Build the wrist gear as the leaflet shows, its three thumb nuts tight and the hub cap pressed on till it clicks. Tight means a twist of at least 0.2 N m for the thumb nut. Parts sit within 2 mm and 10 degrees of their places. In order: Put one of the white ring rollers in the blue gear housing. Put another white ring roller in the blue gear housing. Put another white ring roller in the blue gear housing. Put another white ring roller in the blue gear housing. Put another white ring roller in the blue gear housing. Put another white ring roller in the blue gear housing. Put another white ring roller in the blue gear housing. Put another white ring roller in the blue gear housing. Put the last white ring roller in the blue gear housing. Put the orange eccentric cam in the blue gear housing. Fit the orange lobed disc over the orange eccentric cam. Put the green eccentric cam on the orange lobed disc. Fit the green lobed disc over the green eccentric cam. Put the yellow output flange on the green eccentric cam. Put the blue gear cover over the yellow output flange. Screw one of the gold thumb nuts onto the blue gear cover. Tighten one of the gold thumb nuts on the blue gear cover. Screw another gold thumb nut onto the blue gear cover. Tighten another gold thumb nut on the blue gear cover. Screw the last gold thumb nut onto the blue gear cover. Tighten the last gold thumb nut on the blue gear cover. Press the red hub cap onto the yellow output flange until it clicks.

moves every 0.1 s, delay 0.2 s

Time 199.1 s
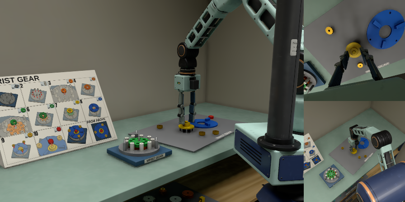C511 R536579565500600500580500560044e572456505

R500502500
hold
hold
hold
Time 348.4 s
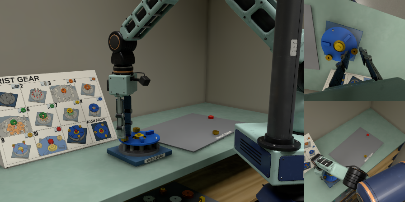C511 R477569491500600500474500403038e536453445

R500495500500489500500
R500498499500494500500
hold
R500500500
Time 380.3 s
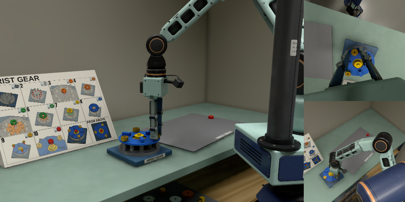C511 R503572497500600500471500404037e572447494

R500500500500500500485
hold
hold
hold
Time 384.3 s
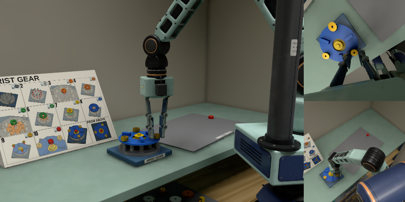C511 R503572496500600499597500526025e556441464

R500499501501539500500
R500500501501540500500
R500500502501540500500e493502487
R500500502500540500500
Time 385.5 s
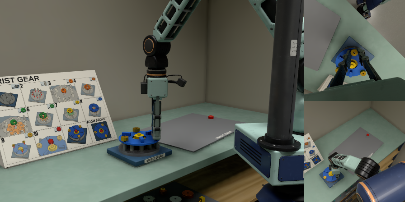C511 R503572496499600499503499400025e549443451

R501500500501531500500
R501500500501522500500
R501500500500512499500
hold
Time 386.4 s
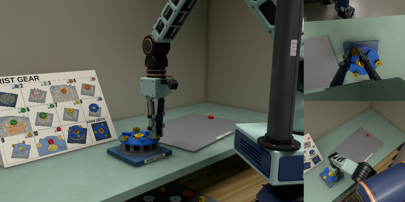C511 R503572497500600499441500420025e546445446

hold
R501500500500500500514
R501500500500500500512
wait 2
R499500500500499500500
R499500500500493500500
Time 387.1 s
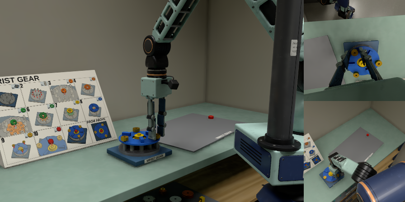C511 R503572497500600499441500420037e546445446

R500499500500484500500
R500499500500473500500
R500500500500463500500
R500500500500455500500
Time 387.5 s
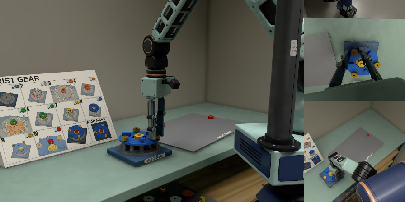C511 R503572497500600499451500413037e546444447

R500500500500452501500
R500500500500449501500
R499499501500448500500
R499499501500448500500
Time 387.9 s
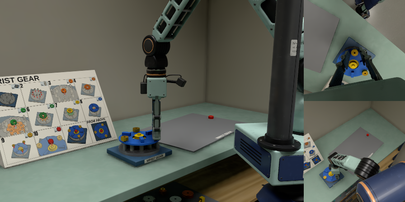C511 R503572497500600500513500401037e550443452

R500500500500447500500
R501500500500449500500e505498509
R500500500500449500500
R500500499499447500500
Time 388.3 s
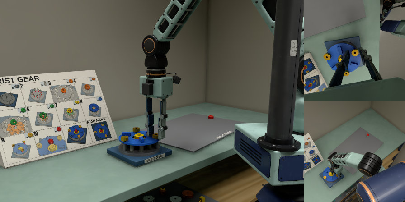C511 R503572497500600500581500441037e553441458

R500500499499447500500
R500500500500449500500
R500500500500449500500
R500500500500449500500
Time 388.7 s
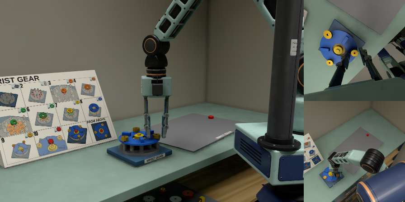C511 R503572497500600500599500517037e556441463

R500500500500449500500
R500500500500448500500
R500500500499448500500
R500500500499449500500
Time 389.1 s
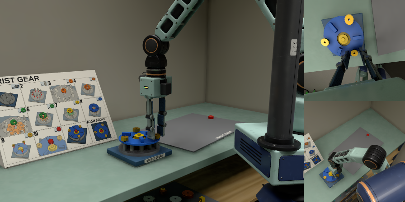C511 R503572497500600500558500581037e558440468

R500500500500448500500
R500500500500449500500e505501508
R500500500500448500500
R500500500500448500500
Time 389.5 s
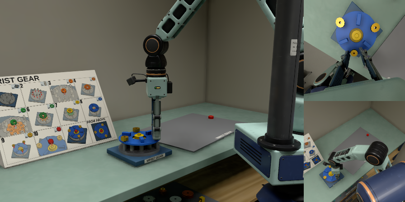C511 R503572497500600500482500598037e561441473

R501500500500448500500
R501500500499449500500
R501500500499448500500
R500500501500448501500
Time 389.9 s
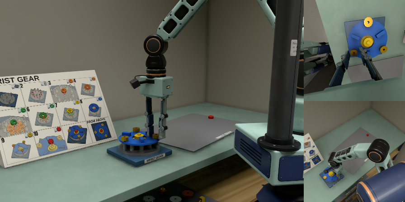C511 R503572497500600500417500556037e564442478

R500500500500448501500
R500500500500448500500
R500500501500448500500
R500500500500448500500
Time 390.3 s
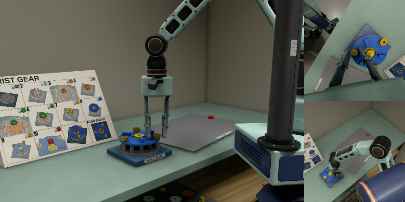C511 R503572497500600500402500480037e567443484

R500500499500449500500e506505513
R500501499500458500500
R500501500500470500500
R500500500500483500500
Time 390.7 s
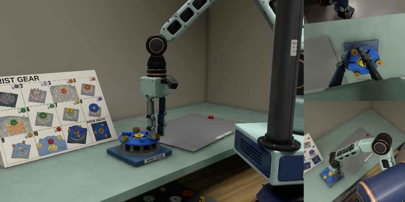C511 R503572497500600500452500412037e571446492

hold
hold
R500500500499501500479
hold
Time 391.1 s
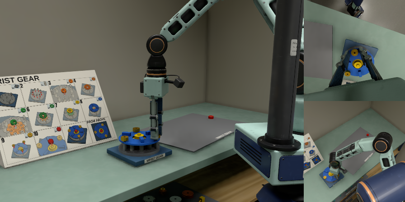C511 R503572497500600500472500404037e571447493

R500500500500500500500
hold
hold
hold
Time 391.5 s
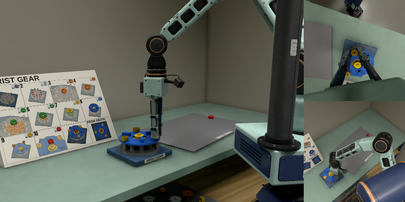C511 R503572496500600499472500404025e571447493

hold
hold
R500500501500508500500
R500501501500517500500
R500501500500527500500
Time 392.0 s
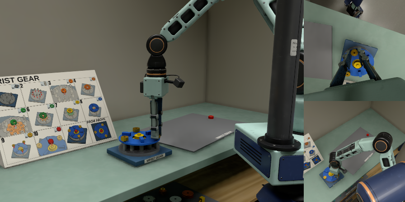C511 R503572496500600499471499404025e571447493

R500501500500535500500
R500501500500539500500
R500501500500539500500
R500501501500539500500
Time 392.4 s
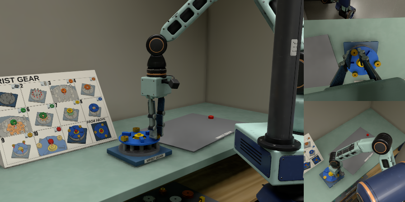C511 R503572496500600499437499422025e570445490

R500502501500538499500
R499502501500538499500
R499502501501539499500
R499502501501540500500
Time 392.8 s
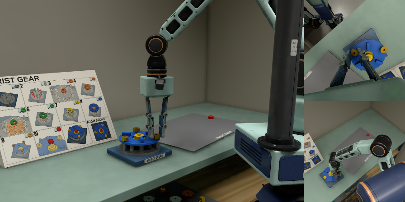C511 R503572496500600499404500471025e568444485

R499502501500539500500
R500501501500538500500
R500501500500538500500
R500501501500539499500
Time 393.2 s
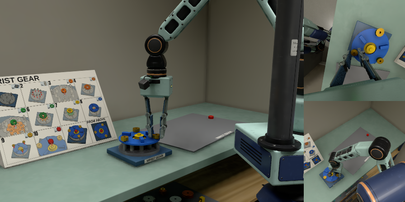C511 R503572496500600499405500531025e565442481

R499501501500539499500
R499502501500539499500
R499502501500539500500
R499501501500539500500e493499487
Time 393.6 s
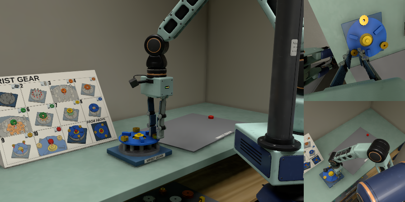C511 R503572497500600499439500579025e563441476

R499501500500538499500
R499501501500539499500
R499501501500539500500
R500501501500540500500
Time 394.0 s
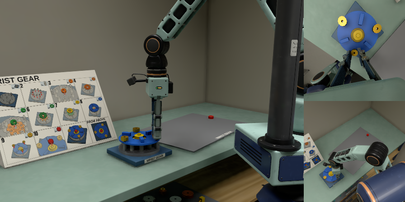C511 R503572497500600499501501600025e560441471

R500501501500539500500
R500501501501539500500
R500501501501539500500
R500501501500539500500
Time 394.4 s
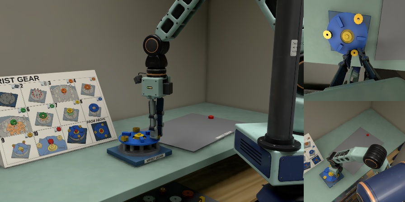C511 R503572497500600499551501586025e559441468

R500501501500539500500
R499500501500539500500
R499501501501538499500
R499500501501539499500
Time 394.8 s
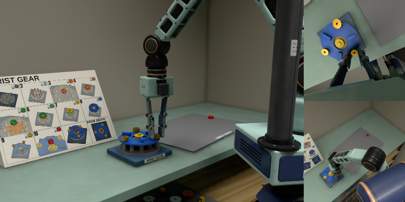C511 R503572496500600499591501541025e557441464

R499500501500539500500
R500500501500539500500
R500501501501539500500
R499501501501539500500
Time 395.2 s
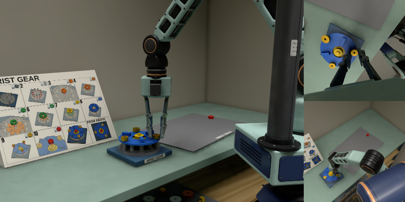C511 R503572496500600499597500475025e554441460

R499501501500539499500
R499501501500539500500
R499501500500540500500
R499501500501540500500e492503486
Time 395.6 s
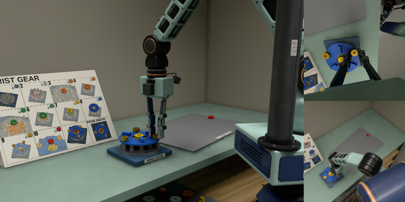C511 R503572496500600499572500430025e552442457

R499501500501538499500
R499500501500531500500
R500500501500522500500
R500500501500513500500
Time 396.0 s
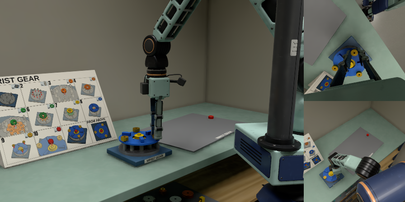C511 R503572496500600500520500402025e549443452

hold
hold
hold
hold
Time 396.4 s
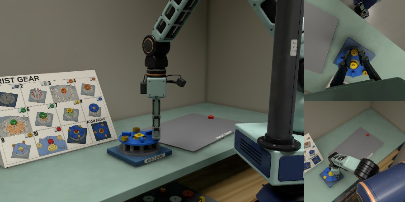C511 R503572496500600499500499400024e549443451

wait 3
R500500500500508500500
R500500500500517500500
R500500500500526500500
R501500500500530500500
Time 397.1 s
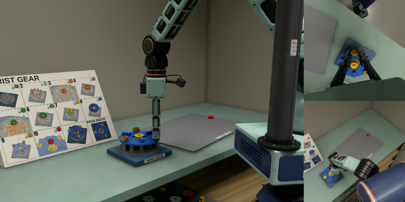C511 R503572496500600499488499401025e548443450

R501500500500527500500
R500500500501520500500
R500500500500511500500
hold
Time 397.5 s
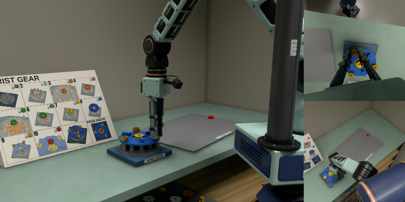C511 R503572496500600500452500412024e547444447

R500500500
hold
R500500500500501500515
R500500500500501500514
hold
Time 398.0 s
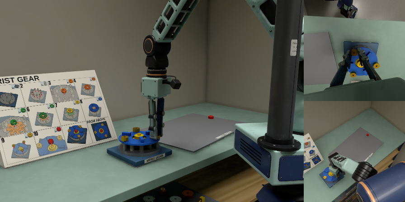C511 R503572496500600500450500413024e546444447

hold
hold
hold
R500499500500497500500
R500496499500494500500
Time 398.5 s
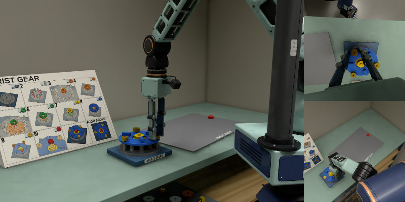C511 R503572496500600500449500414038e546444447

R499492500500489500500
R499489500500485500500
R500488500500484500500
R500489500500484499500
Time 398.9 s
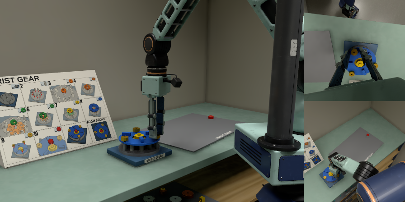C511 R503570496500600500458500409038e548443447

R500492500500488500500
R500496500500493500500
R501498500500496500500
hold
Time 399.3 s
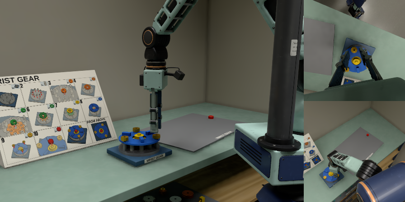C511 R502566496500600500479500402038e551441448

hold
R503500506500498500500
R507499514500495500500
R512499523500491500500
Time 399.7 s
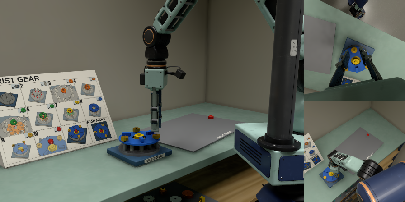C511 R503565496500600500482500402038e552441448

R516498530500488500500
R519498538500486500500
R520499542500484500500
R522500544500484500500
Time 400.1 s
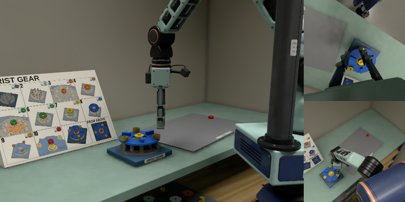C511 R509564508500600500498500400038e553441456

R523501542500484500500
R523501540500484500500
R523500540501484500500
R523500541501484500500
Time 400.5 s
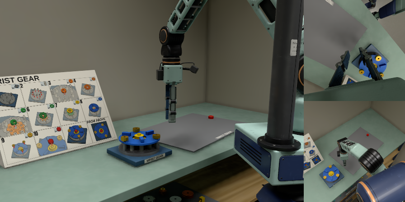C511 R517564524500600499520499402038e554442465

R523501542500484500500
R523501543500483500500
R523500542501484500500e503510525
R523499539501484500500
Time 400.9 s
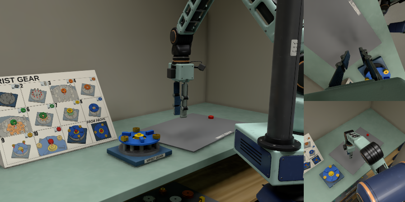C511 R528565542500600499543499410038e556445476

R523499539501484500500
R521501539500484500500
R520501541500484500500
R521502541501484501500
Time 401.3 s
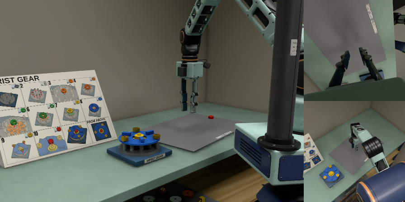C511 R539564563500600499567499426038e559452491

R522502540501485501500
R522503538501487500500
R521505536500487500500
R521508535500488500500
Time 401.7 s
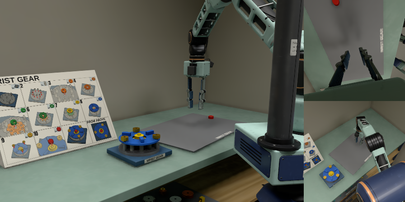C511 R548565578500600499581500441038e563457501

R519510533501490500500
R518510533501490500500
R517509533501490501500
R517509533501491501500
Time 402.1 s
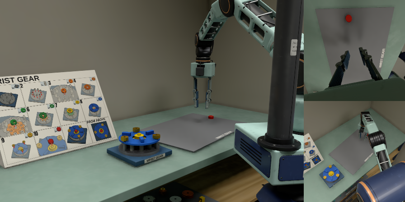C511 R557568594500600499590499457038e568468513

R518510533501490500500
R517510532501490500500
R516510529501491500500
R513511522501494500500
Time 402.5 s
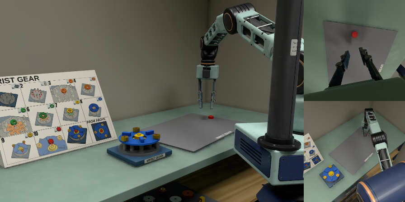C511 R564572608500600499596500471038e575482524

R508514516501496500500
R504515508
R502515503500499500500
R500513501
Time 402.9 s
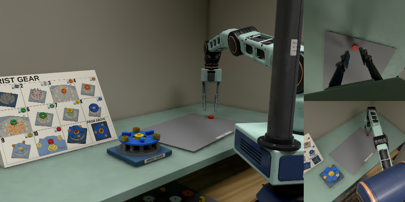C511 R570577618500600500598500481038e581501531

R500512501
R499510501
R500508501
R500506501
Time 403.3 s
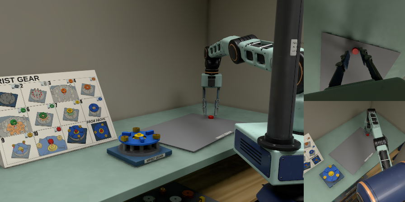C511 R571584619500600499598500482038e582506532

R500504500
hold
hold
hold
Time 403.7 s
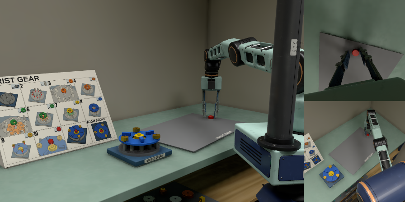C511 R571586619500600499598500482038e582508533

hold
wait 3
R502500499
R504500498
R503499498
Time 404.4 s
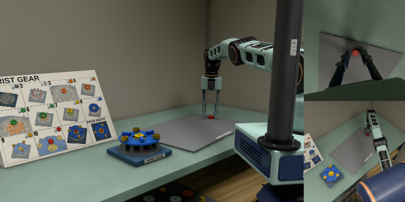C511 R571586619500600500598500482038e582508533

hold
hold
hold
R500500500500500500480
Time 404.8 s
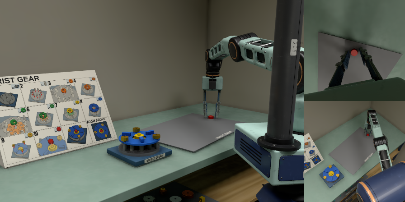C511 R572586618500600500598500482038e582504532

hold
hold
hold
hold
hold
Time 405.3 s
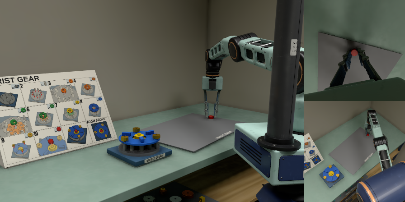C511 R572586618500600500598500482025e582504532

hold
R500500500500500500490
hold
hold
hold
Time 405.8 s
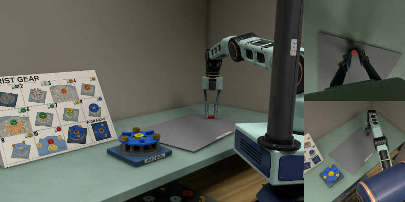C511 R572586618500600500598500482025e582504532

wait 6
R500497500
R500492500
R499486499
R497483497500499500500
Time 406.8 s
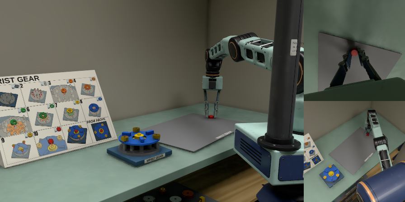C511 R572585618500600500598500482024e582504532

R492481491500497500500
R488481483500495500500
R483481476500493500500
R480482470500491500500
